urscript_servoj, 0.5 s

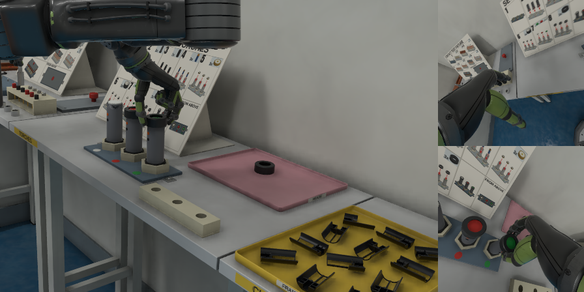R joints 106 69 -113 141 51 -87 104, 383 -275 127, 1 1 -100, 88 -47 0, 40, tips 15 18 124, 23 73 125, 6 74 125, -10 42 56, -22 41 51. L joints 87 67 -77 140 61 -86 72, 390 216 181, 0 -1 -100, -100 0 0, 96, tips 15 12 123, 21 -106 124, 4 -106 125, -13 -107 122, -28 -104 102. Torso joints 383. Base. Camera -523 -881 422, 85 42 -31, 46 -88 7
servoj([1.8575, 1.1996, -1.9736, 2.4603, 0.8882, -1.5252, 1.8077]) # right
rq_move(148) # right
set_thumb([0.015, 0.018, 0.124]) # right
set_index([0.023, 0.073, 0.125]) # right
set_middle([0.006, 0.074, 0.125]) # right
set_ring([-0.010, 0.042, 0.056]) # right
set_little([-0.022, 0.041, 0.051]) # right
servoj([1.5105, 1.1722, -1.3439, 2.4432, 1.0710, -1.4939, 1.2614]) # left
rq_move(0) # left
set_thumb([0.015, 0.012, 0.123]) # left
set_index([0.021, -0.106, 0.124]) # left
set_middle([0.004, -0.106, 0.125]) # left
set_ring([-0.013, -0.107, 0.122]) # left
set_little([-0.028, -0.104, 0.102]) # left
set_torso([0.383])
set_base([0.000, 0.000, 0.0000])

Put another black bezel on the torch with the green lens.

servoj([1.9182, 0.8022, -2.0502, 2.1597, 1.4366, -1.8618, 2.7926]) # right
rq_move(187) # right
set_thumb([0.016, 0.034, 0.121]) # right
set_index([0.022, 0.065, 0.124]) # right
set_middle([0.006, 0.064, 0.122]) # right
set_ring([-0.011, 0.042, 0.056]) # right
set_little([-0.021, 0.041, 0.051]) # right
servoj([1.5124, 1.1728, -1.3426, 2.4447, 1.0734, -1.4949, 1.2620]) # left
set_base([0.000, 0.000, -0.0001])
